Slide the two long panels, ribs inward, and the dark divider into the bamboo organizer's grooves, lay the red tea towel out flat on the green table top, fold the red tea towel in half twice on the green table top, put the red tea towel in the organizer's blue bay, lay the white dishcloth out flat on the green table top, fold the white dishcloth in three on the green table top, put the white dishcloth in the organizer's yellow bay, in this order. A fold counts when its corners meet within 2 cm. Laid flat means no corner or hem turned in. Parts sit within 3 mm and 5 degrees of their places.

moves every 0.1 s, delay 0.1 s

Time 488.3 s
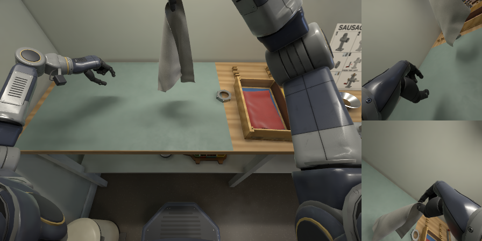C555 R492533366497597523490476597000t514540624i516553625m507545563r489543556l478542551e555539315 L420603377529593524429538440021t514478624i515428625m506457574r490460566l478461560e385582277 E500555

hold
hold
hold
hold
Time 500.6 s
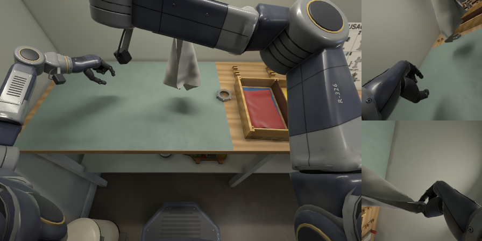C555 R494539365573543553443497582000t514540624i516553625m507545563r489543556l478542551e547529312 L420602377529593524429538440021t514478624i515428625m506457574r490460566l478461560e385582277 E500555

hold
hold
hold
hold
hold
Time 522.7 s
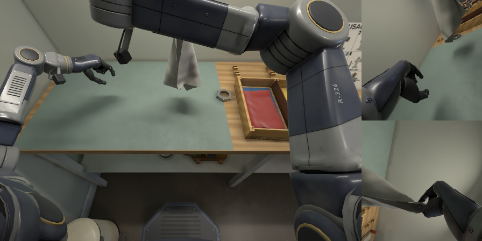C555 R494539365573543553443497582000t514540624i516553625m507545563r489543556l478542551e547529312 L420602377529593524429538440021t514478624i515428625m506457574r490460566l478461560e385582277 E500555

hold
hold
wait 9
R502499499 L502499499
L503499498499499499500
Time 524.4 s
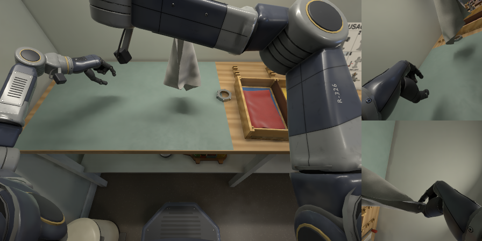C555 R494540366574543552444497583000t514540624i516553625m507545563r489543556l478542551e547529312 L422602376534592522434540437021t514478624i515428625m506457574r490460566l478461560e385584276 E500555

R501500502500502500500 L511498495495494490500
R501500502500502500500 L512498495495493490500
R502500502500502500500 L512498495494493489500
R502500502500502500500 L512498494494493489500
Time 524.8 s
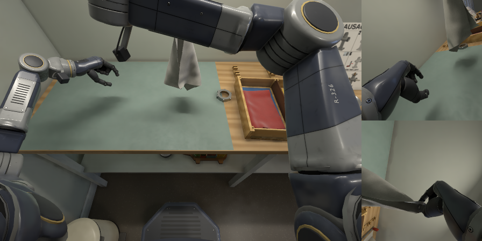C555 R494540367576543549447497584000t514540624i516553625m507545563r489543556l478542551e545529312 L427602375545587519447543427021t514478624i515428625m506457574r490460566l478461560e386588273 E500555

R502500502500502500500 L512498494495493489500e501507492
R502500502500502500500 L512498493495494490500
R502500502500502501500 L513498493494494490500
R502500502500502501500 L513499493494493489500
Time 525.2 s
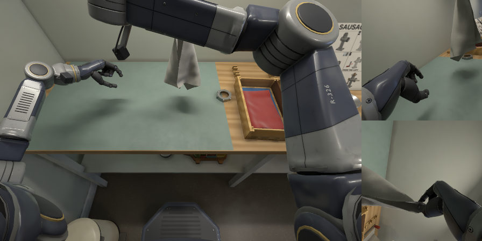C555 R495541369577543547449498586000t514540624i516553625m507545563r489543556l478542551e544530312 L432601372557580517462544419021t514478624i515428625m506457574r490460566l478461560e387592269 E500555

R501500503500502500500 L512498493494493489500
R501500503500502500500 L512498493494493489500t501499500
R502500502500502500500 L511498493495493489500t501500500i500501500
R502500502500502500500 L512498494495493489500
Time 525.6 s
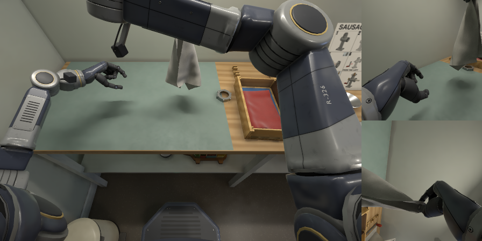C555 R495541370579543544452498588000t514540624i516553625m507545563r489543556l478542551e542530312 L438601370569571517479541411020t515478624i515428625m506457574r490460566l478461560e388597264 E500555

R502501502500502500500 L512498494494494490500
R502501502500502500500 L512499493494494490500e501506492
R502500502500502500500 L513499493495493489500
R502500502500502500500 L513498493495493489500t500499500
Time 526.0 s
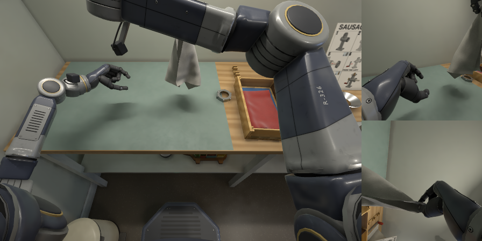C555 R495541372580543541455498589000t514540624i516553625m507545563r489543556l478542551e541531312 L443600367578560518494535407020t515478624i515429625m506457574r490460566l478461560e389601260 E500555

R501500502500502501500 L513498493494493490500t499500500
R501500503500502501500 L514498493494493490500
R502500503500502500500 L515498493494494489500
R502500503499503500500 L515498494494494489500e502503493
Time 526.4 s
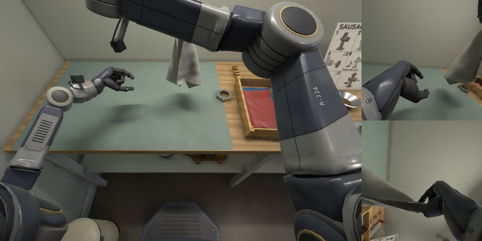C555 R495542373581544538458498591000t513540624i516553625m507545563r489543556l478542551e539531312 L449599365584549522510527404020t515477624i515429625m506457574r490460566l478461560e391604255 E500555

R502500503499503500500 L516498494494493490500
R502501502500502500500 L516497493495493490500t501500500
R502501502500502500500 L517497492495493489500
R502500503500503500500 L518497492494493489500
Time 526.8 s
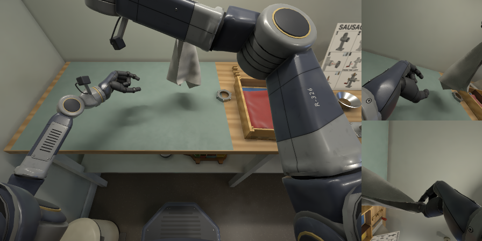C555 R496543375583544535462499592000t513540624i516553625m507545563r489543556l478542551e536532312 L456598363589537527523516404020t515477624i515429625m506457574r490460566l478461560e392606252 E500555

R502500503500503500500 L518496493494494490500
R501500503500502501500 L518496493494494489500
R501500503500502501500 L518496493494493489500
R502500503500503500500 L517496492494493489500
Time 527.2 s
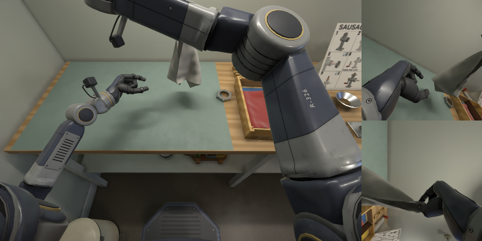C555 R496543377584545531466499594000t513540624i516553625m507545563r489543556l478542551e534532311 L463596360591524534534502406020t515477624i515429625m506457574r490460566l478461560e399613250 E500555

R502500503500503500500 L517497492495493490500
R502501503500502500500 L517497492495493490500
R502501503500502500500 L518497492494493489500e535519495
R502501503500503500500 L518497493494493489500
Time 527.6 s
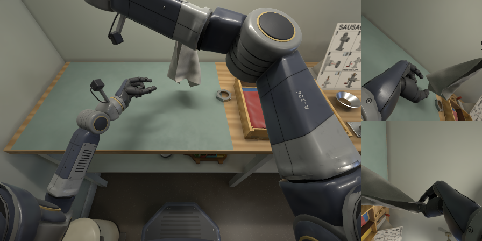C555 R496543379585545527470499595000t513540624i516553625m507545563r489543556l478542551e531533311 L471594357590512542544488411020t515477624i515429625m506457574r490460566l478461560e415622246 E500555

R502500502 L516497493495494490500
R501500502500502500500 L514497493495495491500
R502500502 L512497494496496493500
R501500501500501500500 L509498496497496495500
